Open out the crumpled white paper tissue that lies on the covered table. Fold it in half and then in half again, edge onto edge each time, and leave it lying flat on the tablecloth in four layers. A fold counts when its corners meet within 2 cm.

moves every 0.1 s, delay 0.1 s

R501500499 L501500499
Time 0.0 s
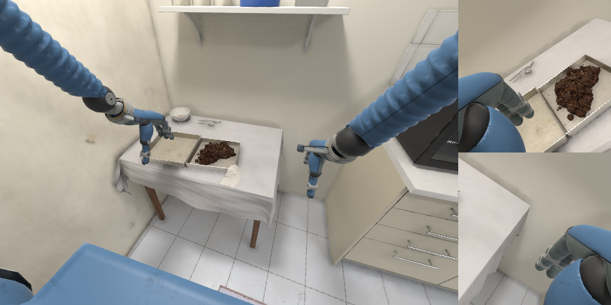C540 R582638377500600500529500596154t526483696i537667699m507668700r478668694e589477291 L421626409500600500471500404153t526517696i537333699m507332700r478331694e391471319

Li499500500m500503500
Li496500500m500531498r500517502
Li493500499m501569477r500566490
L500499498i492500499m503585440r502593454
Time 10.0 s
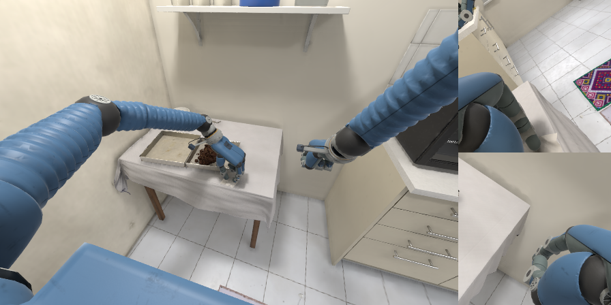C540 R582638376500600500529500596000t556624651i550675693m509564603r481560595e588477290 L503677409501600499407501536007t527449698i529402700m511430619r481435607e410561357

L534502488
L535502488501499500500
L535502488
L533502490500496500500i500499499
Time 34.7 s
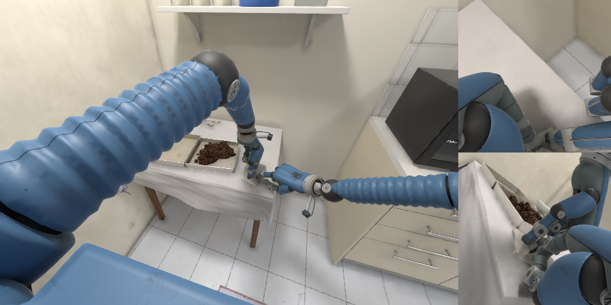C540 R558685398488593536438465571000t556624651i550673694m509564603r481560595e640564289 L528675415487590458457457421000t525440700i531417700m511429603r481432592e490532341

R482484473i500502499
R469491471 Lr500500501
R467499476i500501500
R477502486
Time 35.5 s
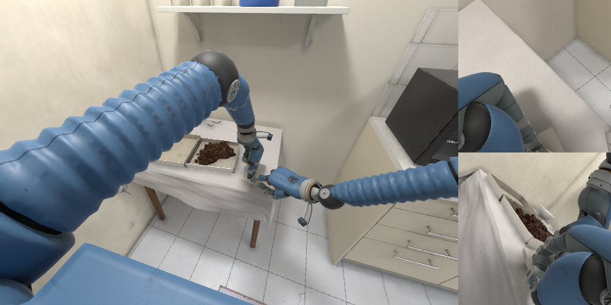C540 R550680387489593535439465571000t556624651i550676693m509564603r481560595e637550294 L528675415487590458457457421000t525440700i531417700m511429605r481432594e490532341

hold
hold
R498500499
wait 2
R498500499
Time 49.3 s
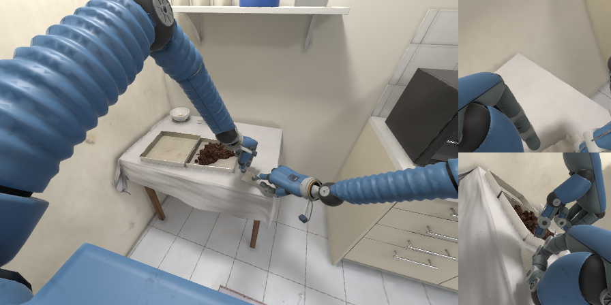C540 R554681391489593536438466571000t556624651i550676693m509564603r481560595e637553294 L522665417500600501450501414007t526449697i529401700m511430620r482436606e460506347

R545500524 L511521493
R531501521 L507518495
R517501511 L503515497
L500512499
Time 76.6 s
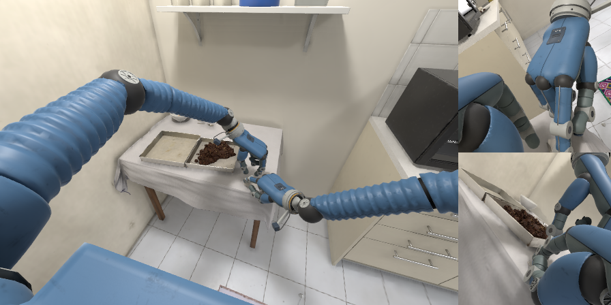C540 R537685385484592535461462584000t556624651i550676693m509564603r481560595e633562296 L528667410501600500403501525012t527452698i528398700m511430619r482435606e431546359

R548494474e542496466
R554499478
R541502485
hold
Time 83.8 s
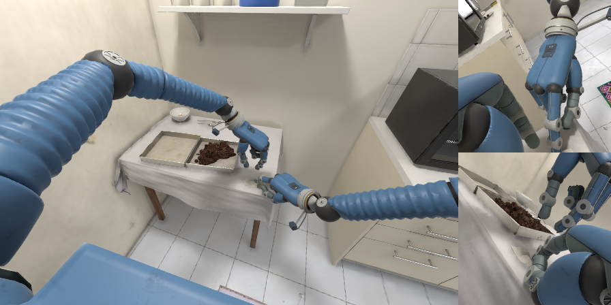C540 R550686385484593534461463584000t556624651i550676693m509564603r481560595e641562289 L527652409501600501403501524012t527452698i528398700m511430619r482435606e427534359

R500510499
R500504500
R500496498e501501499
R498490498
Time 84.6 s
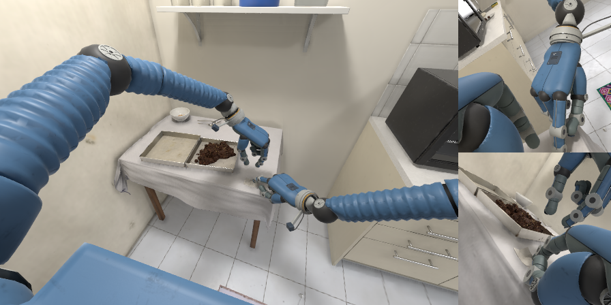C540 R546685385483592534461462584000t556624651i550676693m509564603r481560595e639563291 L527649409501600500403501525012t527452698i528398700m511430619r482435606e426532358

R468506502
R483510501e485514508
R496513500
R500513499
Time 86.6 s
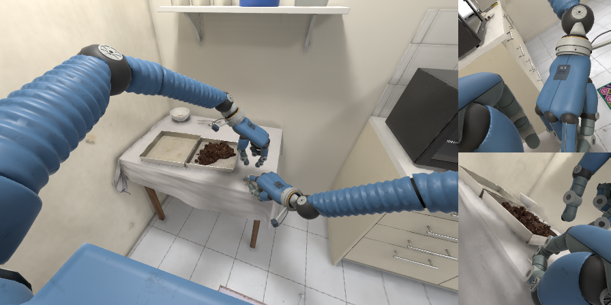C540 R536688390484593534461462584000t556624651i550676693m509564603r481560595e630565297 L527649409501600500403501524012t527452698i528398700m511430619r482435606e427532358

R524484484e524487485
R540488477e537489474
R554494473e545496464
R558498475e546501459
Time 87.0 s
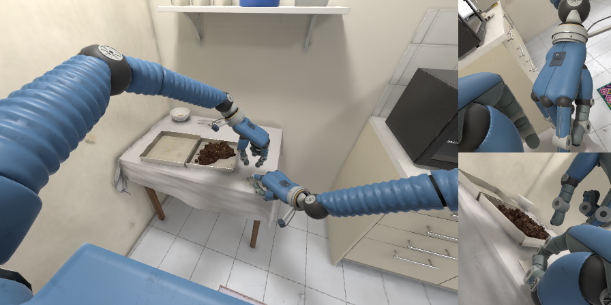C540 R543682385485593534461462584000t556624651i550676693m509564603r481560595e637560293 L527649409501600500403501525012t527452698i528398700m511430619r482435606e427532358

R543501482
R523502490
hold
hold
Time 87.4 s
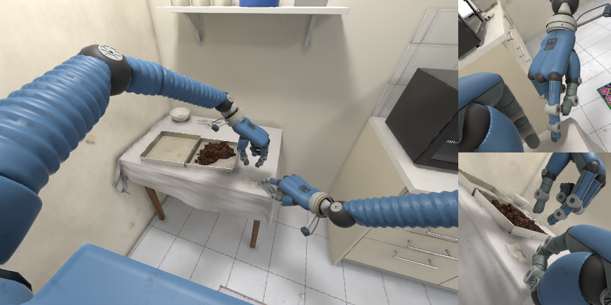C540 R558682379484592535461462584000t556624651i550676693m509564603r481560595e649560282 L527649409501600500403501524012t527452698i528398700m511430619r482435606e426533359

R500500500
hold
hold
hold
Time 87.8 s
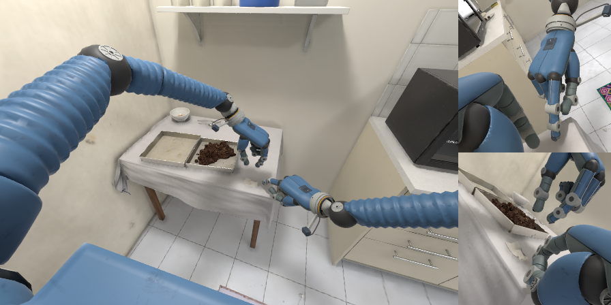C540 R558682379484593534461462584000t556624651i550676693m509564603r481560595e649560282 L527649409501600500403501525012t527452698i528398700m511430619r482435606e427533358

hold
hold
R500499500 L500517498500501500500
L501535497500503500500
L501551496500505500500
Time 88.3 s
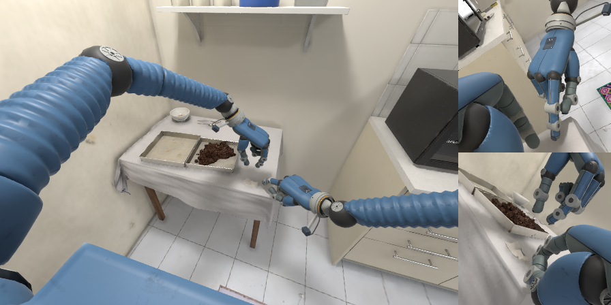C540 R558682379484593534461462584000t556624651i550676693m509564603r481560595e649560282 L527652409501600500403501525012t527452698i528398700m511430619r482435606e427533359

R497501499 L501553497500505500500
R484500497 L500545498
R470500496 L500536498501502500500
R459501498 L500526499
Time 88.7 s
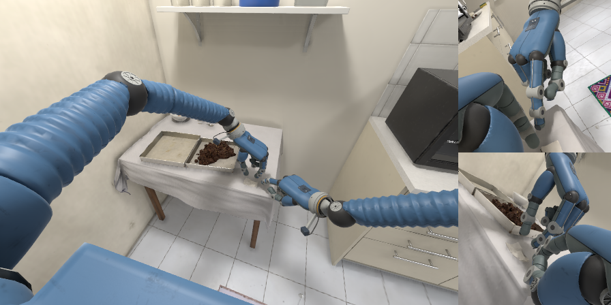C540 R556682378484593534461462584000t556624651i550676693m509564603r481560595e649559282 L528669408500600499405501530012t527452698i528398700m511430619r482435606e432547359

R456502501 L499519499
R458505506 L500515499
R464507510e471510522 L500513499
R474511511 L500510498
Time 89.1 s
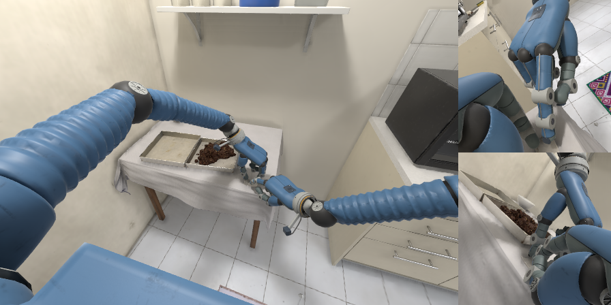C540 R542683380484593534461462584000t556624651i550676693m509564603r481560595e640560291 L528676408500600500405501531012t527452698i528398700m511430619r482435606e434552359

R483514509
R491515505
R496515502
R499510500
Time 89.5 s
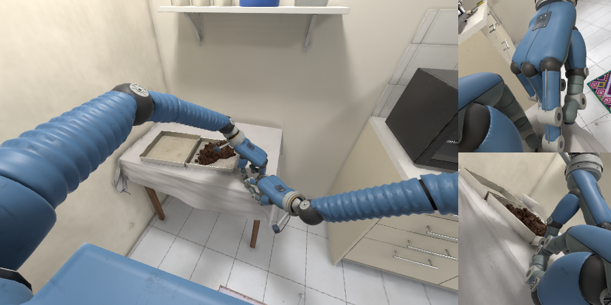C540 R536688383484593533461463584000t556624651i550676693m509564603r481560595e633563296 L528677408501600500405501531012t527452698i528399700m511430619r482435606e435554359

hold
R501502499
hold
hold
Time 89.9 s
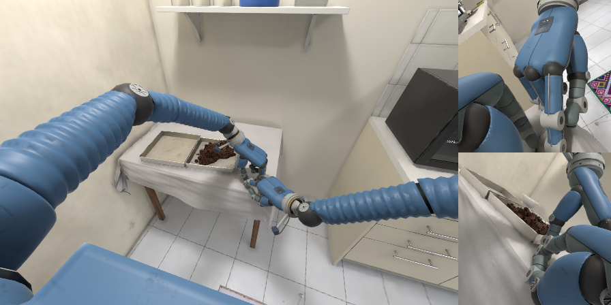C540 R536689383484593534461462584000t556624651i550676693m509564603r481560595e632566295 L528677408501600500405501531012t527452698i528399700m511430619r482435606e434554359

hold
hold
R500495499i499498501
R501489498 L499500499
R503484495 L499496499
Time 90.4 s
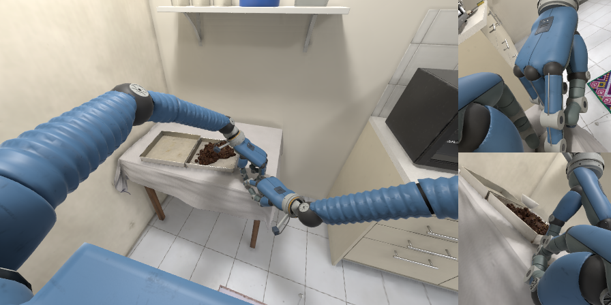C540 R536688383484592534461462584000t556624651i550675693m509564603r481560595e632566295 L528677408501600500405501531012t527452698i528399700m511430619r482435606e434554359

R508482491i500501500 L499489499i500499500
R522484488 L499475499500499500500
R537487485e530488478 L499462500500498500500
R552492487e539494468 L499453500500497500500i500501500
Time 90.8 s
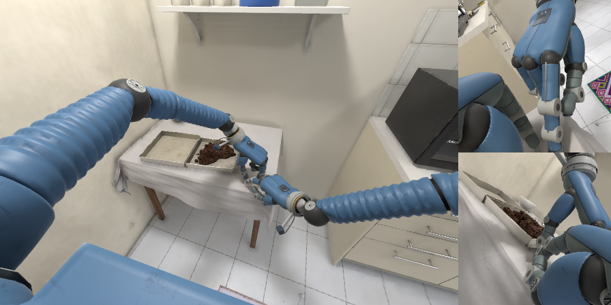C540 R540683380484593535461462584000t556624651i550676693m509564603r481560595e636561294 L528672408501600500405501530012t527452698i528398700m511430619r482435606e434551359

R557497491e540499464 L499451500500496500500i500501500
R544500496 L499451500499496500500
R524501498 L498454500499496500500
L498467500
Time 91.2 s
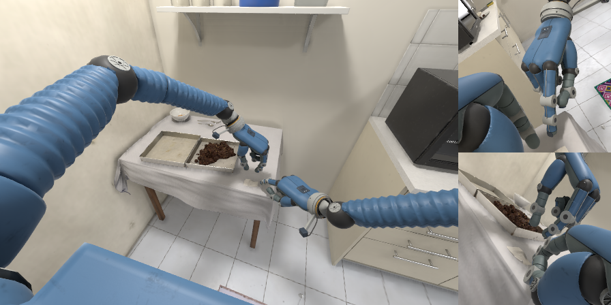C540 R557681378484592534461462584000t556624651i550676693m509564603r481560595e648559283 L527656408501600501403501526011t527452698i529399700m511430619r482435606e428538359

hold
L499496499
hold
hold
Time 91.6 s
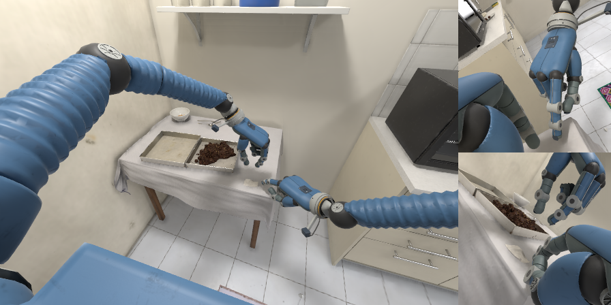C540 R558681377484593534461462584000t556624651i550676693m509564603r481560595e650559282 L527649409501600500403501524011t527452698i529399700m511430619r482435606e426532358

R504490490 L491493493t500504500i499495500
R509480480 L482486488t500513500i498487500e481491498
R513471473 L474479485t500518500i498482499
R513469470 L472477485
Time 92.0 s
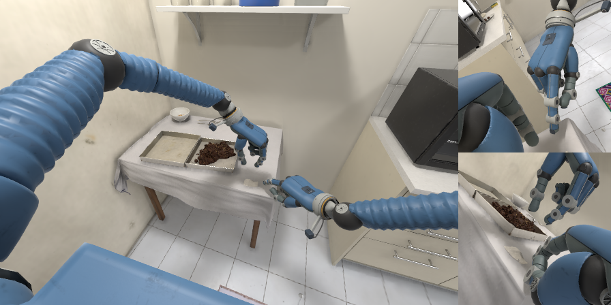C540 R559677373484593534461462584000t556624651i550676693m509564603r481560595e651556280 L524647406501600500403501524024t527460698i527390700m511430619r482435606e424530358

R513470471 L472478485t500507500i499493500
R514471471 L474480486
R514470471 L481486489
R514471472
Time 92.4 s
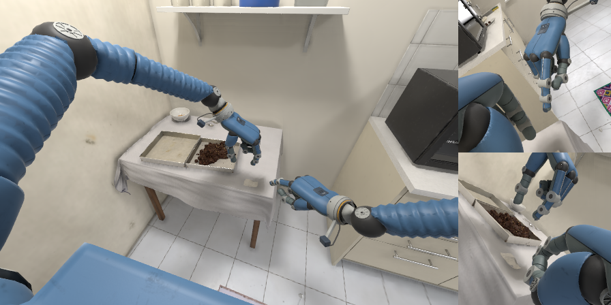C540 R564666364484592535461461584000t556624651i550676693m509564603r481560595e659547272 L515639402501600501403501524039t526470698i526380700m511430619r482435606e412522355

R510480480
hold
R501499497
hold
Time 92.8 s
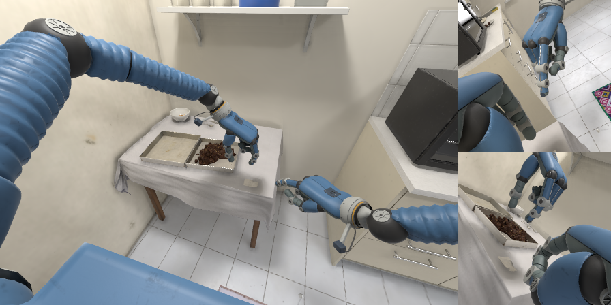C540 R567660358484592535461462584000t556624651i550676693m509564603r481560595e663541265 L513638401501600500403501524040t526471698i526380700m511430619r482435606e409521355

R499500499
hold
hold
Re501504499
R500501498
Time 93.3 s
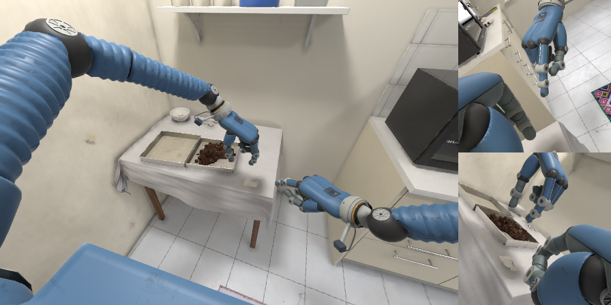C540 R567660358484593534461462584000t556624651i550676693m509564603r481560595e663540265 L513638401501600500403501524040t526471698i526380700m511430619r482435606e410521355

hold
hold
R499500499
hold
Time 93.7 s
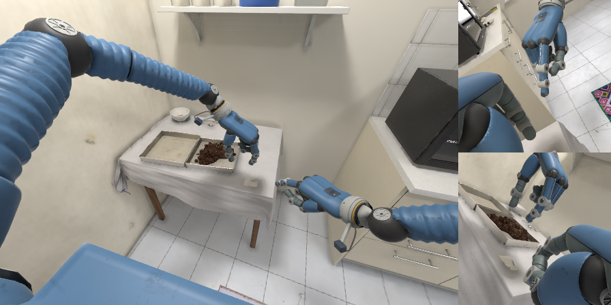C540 R567660358484593534461462584000t556624651i550676693m509564603r481560595e664540264 L513638401501600500403501524040t526471698i526380700m511430619r482435606e410521355

hold
hold
hold
hold
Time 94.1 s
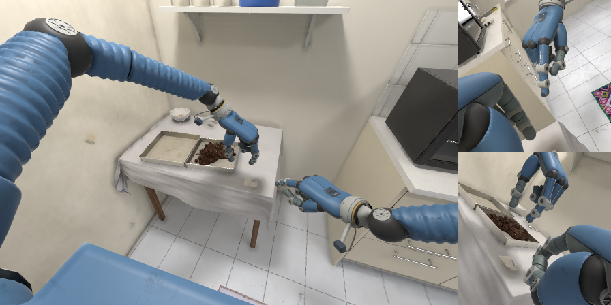C540 R567660357484593534461462584000t556624651i550676693m509564603r481560595e664541264 L513638401501600500403501524040t526471698i526380700m511430619r482435606e410521355

hold
hold
hold
hold
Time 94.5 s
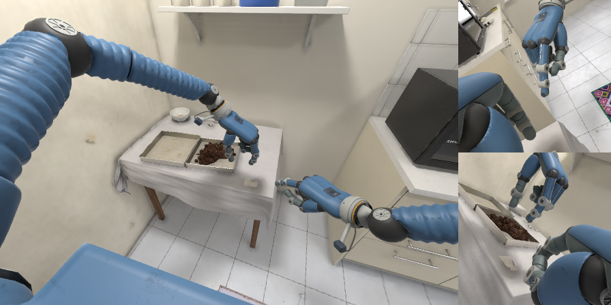C540 R567660357484593534461462584000t556624651i550676693m509564603r481560595e664541264 L513638401501600500403501524040t526471698i526380700m511430619r482435606e410521355

done
